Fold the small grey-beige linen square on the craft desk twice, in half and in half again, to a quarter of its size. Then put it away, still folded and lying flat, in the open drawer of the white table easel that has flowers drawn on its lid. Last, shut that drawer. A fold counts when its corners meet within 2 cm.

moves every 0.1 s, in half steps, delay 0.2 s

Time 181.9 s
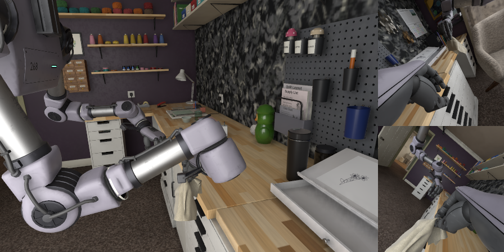C515 R495578404485587548470450581000t515537625i521550626m505550625r488541559l473539553e435560349 L461593473513596474421526556019t515470624i522437625m505436625r489460566l473462560e357543496

hold
hold
hold
hold
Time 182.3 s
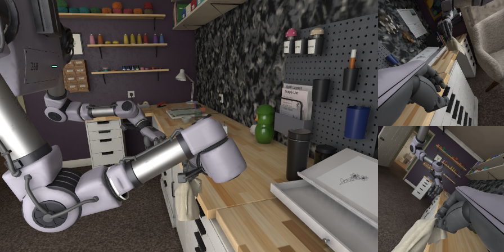C515 R495578404484587548470450581000t515537625i521550626m505550625r488541559l473539553e435560349 L461593473513596474421526556019t515470624i522437625m505436625r489460566l473462560e357543496

hold
hold
hold
hold
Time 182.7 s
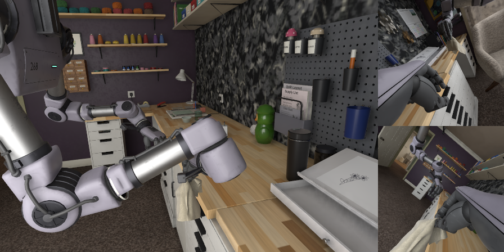C515 R495578404484587548470450581000t515537625i521550626m505550625r488541559l473539553e435560349 L461593473513596474421526556019t515470624i522437625m505436625r489460566l473462560e357543496

hold
R512500504496504503500 L512500498494496497500t500503500i500497500m500497500
R521500507493510505500 L525500493486492496500t500506500i501493500m500494500
R529500510491512505500 L534500490482490496500t500509500i501491500m500491500
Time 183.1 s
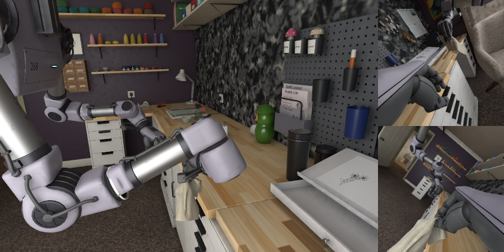C515 R495578404484587547471450582000t515537625i521550626m505550625r488541559l473539553e435560349 L461593472513596474421526556019t515470624i522436625m505436625r489460566l473462560e357543496

R531500508491514507500 L536498490480488495500t500510500i501490500m500490500
R533500510491514507500 L538498491479486493500t500511500i501490500m500489500
R533498510489516509500 L542496489479486493500t500511500i501489500m500489500
R535498513489516509500 L544494488477486493500t500511500i501489500m500489500
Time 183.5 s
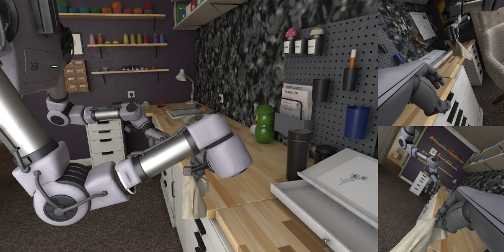C515 R501579405484589543481454587000t515537625i521550626m505550625r488541559l473539553e438559352 L468593470519591463418536545040t515481625i523425625m505425625r489460566l473462560e360546493

R537498511489516507500 L546492490475486493500t500511500i501489500m500489500
R537496511489518507500 L550492490475486493500t500511500i501490500m500489500
R539494513489518509500 L552490489473484490500t500511500i501490500m500490500
R539494513489518509500 L552488489473484492500t500509500i501492500m500492500
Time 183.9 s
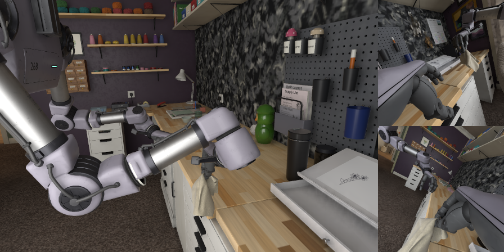C515 R509578408483591538494461592000t515537625i521550626m505550625r488541559l473539553e443557356 L478591467528582450416547529069t515495625i524411625m505411625r489460566l473462560e366551489

R539494513487520508500 L554486489471482492500
R539492513487520506500 L556484489471484492500
R539490513489520507500 L556484489471484492500
R541490513489520507500 L558482489469484492500
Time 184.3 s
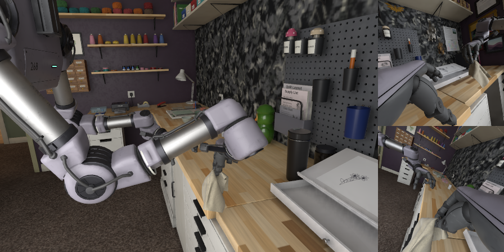C515 R517577410482593532510469595000t515537625i521550626m505550625r488541559l473539553e448554360 L491588464540568438417556508089t515505625i525401625m505401625r489460566l473462560e373555484

R539488513489520507500 L558482489469484494500
R539486513489520505500 L558480489469484494500
R537486513489520505500 L556480489471484494500
R534484515489520505500 L556480491471484494500
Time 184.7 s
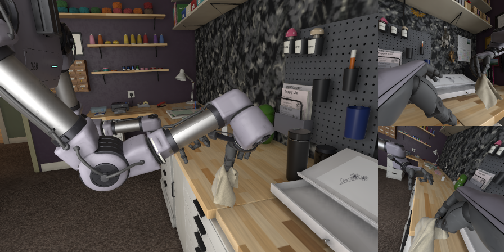C515 R526575413481594527526478594000t515537625i521550626m505550625r488541559l473539553e453550365 L504583462550550429421559485089t515506625i525401625m505401625r489460566l473462560e382559478

R536484515489520505500 L556478489468486496500
R535482513490518503500 L554478489468486496500
R533482512490518503500 L554478489468486496500
R533480512492518503500 L550480488470488498500
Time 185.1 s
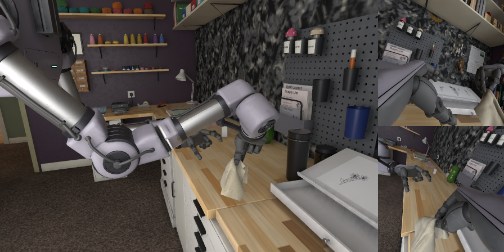C515 R534572416481595523540487591000t515537625i521550626m505550625r488541559l473539553e457545370 L516578459560531426426556463089t515506625i525401625m505401625r489460566l473462560e391561472

R531480512492518503500 L550478488472490498500
R529480512492518501500 L548480486472490498500
R527480512492516499500 L546482486472490498500
R525480509492516499500 L542482485474490499500
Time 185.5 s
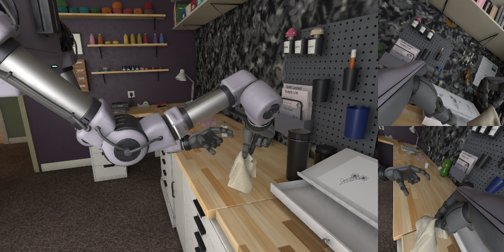C515 R540568418481596519552494585000t515537625i521550626m505550625r488541559l473539553e462540374 L527573457567513426431547445089t515506625i525401625m505401625r489460566l473462560e400561467

R525480511494516499500 L540482487476492501500
R523480511494514499500 L536484487478494501500
R521480509494512499500 L534486486478494501500
R519482509496512499500 L532486486480494501500
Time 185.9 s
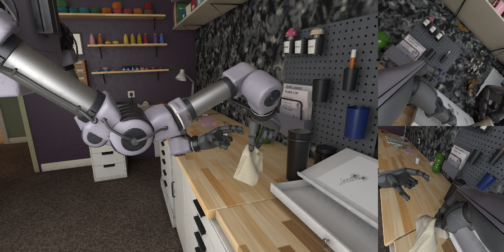C515 R546563421483597516562498579000t515537625i521550626m505550625r488541559l473539553e464536378 L537568454571498430435535433089t515506625i525401625m505401625r489460566l473462560e408561462

R515484508496510499500 L528488485482496502500
R508490503 L517494492490498501500
hold
R500500500
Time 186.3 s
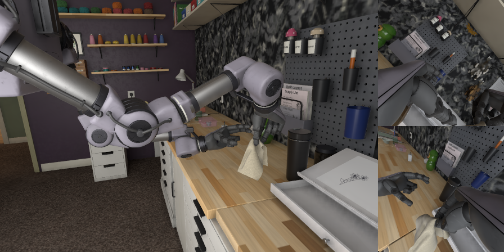C515 R550560422484598514567500574000t515537625i521550626m505549625r488541559l473539553e466532380 L543565451573489433437525427089t515506625i525401625m505401625r489460566l473462560e414560458

L498500500
hold
hold
hold
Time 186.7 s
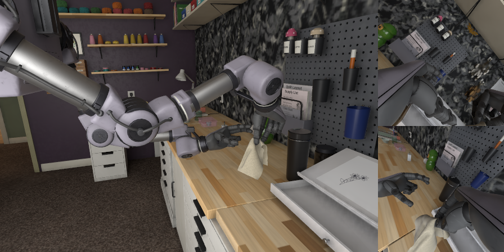C515 R550559422485598514567500574000t515537625i521550626m505549625r488541559l473539553e467532380 L543565451574489433437525426089t515506625i525401625m505401625r489460566l473462560e415559458

R500500500500502500500
hold
hold
hold
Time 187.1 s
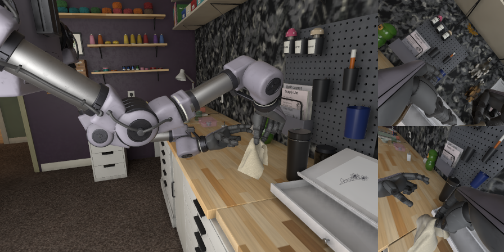C515 R550559422485598514568500573000t515537625i521550626m505549625r488541559l473539553e466532380 L543565451574489433437525426089t515506625i525401625m505401625r489460566l473462560e415559457

hold
hold
L496506501500504502500i500501500
L490516503499510506500t500497500i500504500m500504500
L481528504499516510500t500494500i499508500m500507500
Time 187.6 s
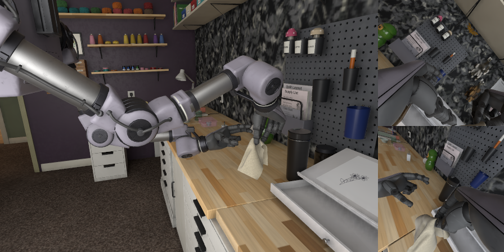C515 R550560422485598514568500573000t515537625i521550626m505549625r488541559l473539553e466532381 L543565451574489433437525426089t515506625i525401625m505401625r489460566l473462560e415560457

L477536505500522514500t500491500i499509500m500510500
L473544507500526516500t500490500i499510500m500511500
L471546508500528516500t500492500i500505500m500505500
L471548506500530518500t500498500i500503500m500504500
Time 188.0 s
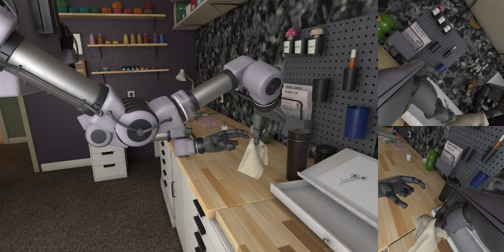C515 R550560422485598514568500573000t515537625i521550626m505549625r488541559l473539553e466532380 L540571451566493425427519434075t515499625i525409625m505408625r489460566l473462560e413560459

L471546506500530518500t500498500
L473544507498528516500t500498500i500502500m500502500
L475544507500526516500t500486499i499508500m500507499r500500498l500500498
L481532504500520512500t500500499i500501500m500500499r500501500l500501500
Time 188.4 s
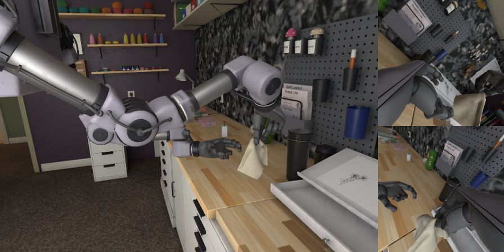C515 R550559422485598514568500573000t515537625i521550626m505549625r488541559l473539553e466532380 L533581452549500413413509451063t515493625i524415625m505415625r489460566l473462560e413559465

L488520502501514508500t500503500i500498500m500498500r500500501l500500501
L492510501r500500501l500500501
L498504500
L500502500500500500500
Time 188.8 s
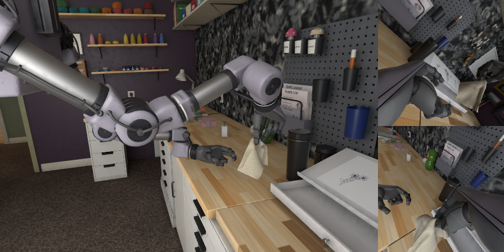C515 R550559422485598514568500573000t515537625i521550626m505549625r488541559l473539553e466532381 L528588453535503407406500465057t515489624i524417625m505417625r489460566l473463559e415557469

hold
hold
hold
hold
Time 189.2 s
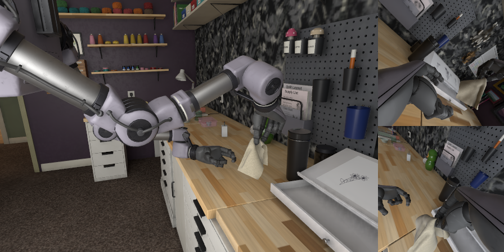C515 R550559422485598514568500573000t515537625i521550626m505549625r488541559l473539553e466532381 L527589453535504406406500465060t515491625i524416625m505416625r489460566l473463560e415557469

B503506500
B509517500
L501498504 B516531500
B522542501
B525549501
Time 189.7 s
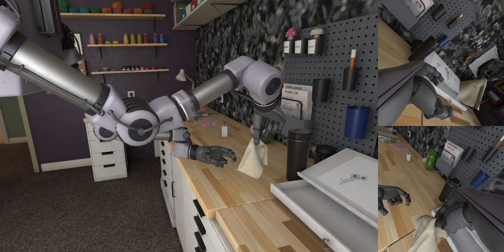C515 R550560424485598514568500573000t515537625i521550626m505549625r488541559l473539553e467532384 L528589455535503406406500465060t515491625i524416625m505416625r489460566l473463560e416557473

B526551500
B524546500
B520537500
B514526500
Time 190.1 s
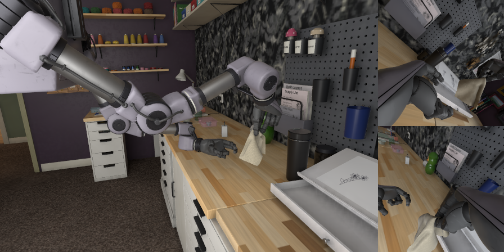C515 R556559447485598514568500573000t515537625i521550626m505549625r488541559l473539553e473532405 L534588478535504406406500465060t515491625i524416625m505416625r489460566l473463560e422557494

B506513500
hold
hold
hold
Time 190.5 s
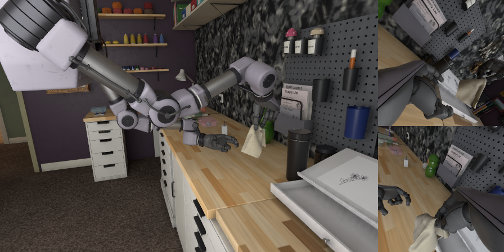C515 R560559461485598514568500573000t515537625i521550626m505550625r488541559l473539553e477532419 L538588492535504406406500465060t515491625i524416625m505416625r489460566l473463560e426557507

hold
hold
hold
hold
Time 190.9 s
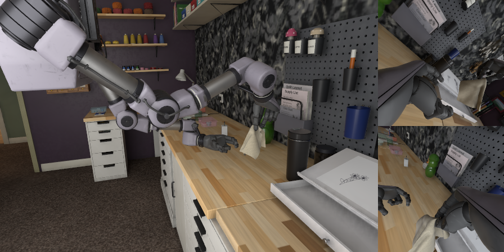C515 R560559460485598514568500573000t515537625i521550626m505549625r488541559l473539553e476532418 L537589491535504406406500465060t515491625i524416625m505416625r489460566l473463560e425557507

hold
hold
hold
hold
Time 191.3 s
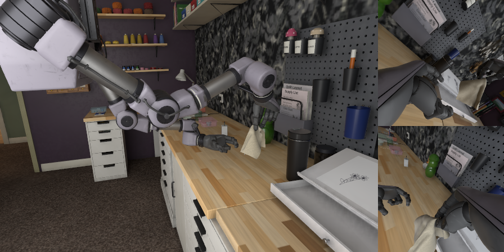C515 R560559460485598514568500573000t515537625i521550626m505549625r488541559l473539553e476532418 L537589491535504406406500465060t515491625i524416625m505416625r489460566l473463560e425557507

hold
hold
hold
hold
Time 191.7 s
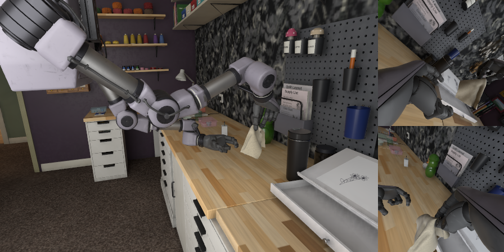C515 R560559460485598514568500573000t515537625i521550626m505549625r488541559l473539553e476532418 L537589491535504406406500465060t515491625i524416625m505416625r489460566l473463560e425557507

hold
hold
hold
hold
